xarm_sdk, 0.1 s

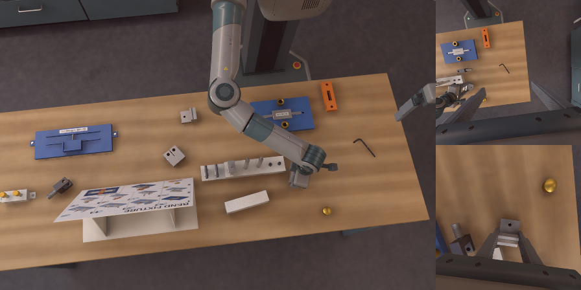R 719 -76 26, 0 0 -100, 92 -38 0, 50. L 645 250 376, 0 0 -100, 0 100 0, 128. Base. Camera 1017 -410 1413, -32 4 -95, 12 99 0
right.set_servo_cartesian([718.6, -75.8, 26.1, 179.9, 0.2, 67.6])
right.set_gripper_position(331)
left.set_servo_cartesian([645.0, 250.0, 375.5, -180.0, -0.2, 180.0])
left.set_gripper_position(850)
base.move(0.0, 0.0, 0.0)

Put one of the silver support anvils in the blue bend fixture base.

right.set_servo_cartesian([718.6, -75.0, 44.3, 179.8, 0.2, 67.6])
right.set_gripper_position(262)
left.set_servo_cartesian([644.2, 250.0, 376.0, -180.0, -0.2, 180.0])
base.move(-0.1, 0.0, 0.0)
